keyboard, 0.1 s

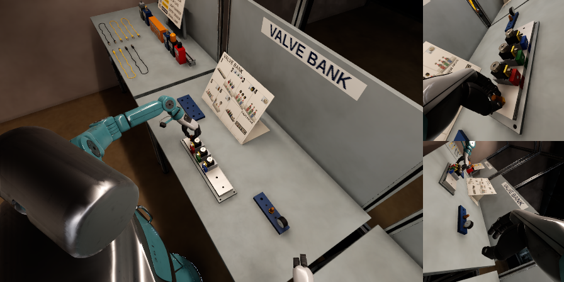R 275 804 120, 35 85 41, 1 -44 90, 30, tips 15 24 125, 24 69 125, 6 69 125. L -98 918 734, -1 100 0, -99 -1 15, 7, tips 14 -36 124, 25 -59 125, 6 -59 124. Base. Camera 977, 0 79 61, 100 0 0

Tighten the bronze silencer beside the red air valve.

L> r1 w1 e1 x7 thumb -2 9 3 index 2 -5 2 middle 0 -3 2
